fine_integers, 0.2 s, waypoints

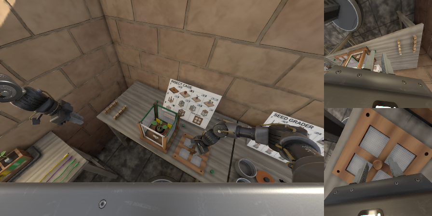R 367 -224 28, -9 33 -94, 96 27 0, 56. L 435 445 329, 13 -29 -95, 91 42 0, 20. Base. Head 0 52. Camera 126 0 831, 62 0 -79, 0 -100 0
36732,-22413,2780,-17246,-22641,-3028,5641,43472,44457,32912,15368,24126,-2527,2028,0,0,0,8,9062

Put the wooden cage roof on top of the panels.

36721,-22274,2137,-17267,-22651,-3045,5641,43464,44465,32907,15367,24125,-2530,2028,-29,0,-1,5,9060
